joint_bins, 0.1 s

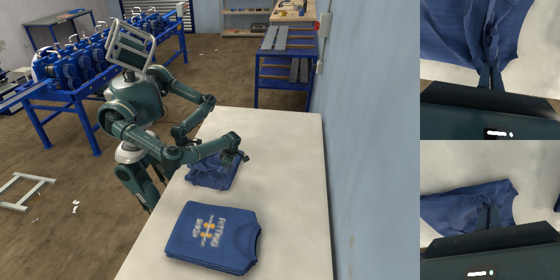R joints 72 20 -84 70 -96 88 -127, 504 -89 889, -18 6 -98, -7 -100 -5, 4. L joints 68 0 -97 105 -122 95 102, 306 -76 888, 18 4 -98, -7 -100 -5, 5. Torso joints 445. Base. Camera 752 -1090 1817, -25 77 -58, 96 26 -7

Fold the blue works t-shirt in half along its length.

125 129 128 125 128 124 124 6 125 126 125 124 125 125 127 9 128 128 128 128
